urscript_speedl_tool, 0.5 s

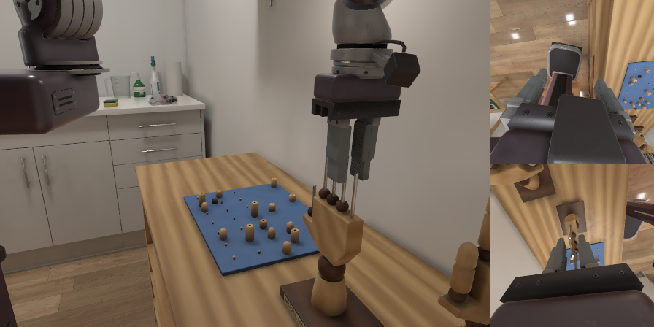R 136 143 409, -1 100 0, -95 0 -31, 25. L -470 118 867, 0 100 0, 100 0 8, 94. Base. Camera 394, 0 31 95, 100 0 0

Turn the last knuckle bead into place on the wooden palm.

speedl(in_tool([-0.121, 0.012, -0.068, 0.01, 0.00, -0.24]), a=5) # right
rq_move(186) # right
speedl(in_tool([0.000, -0.001, 0.000, 0.00, 0.00, 0.00]), a=5) # left
rq_move(0) # left
set_base([0.000, 0.000, 0.000])
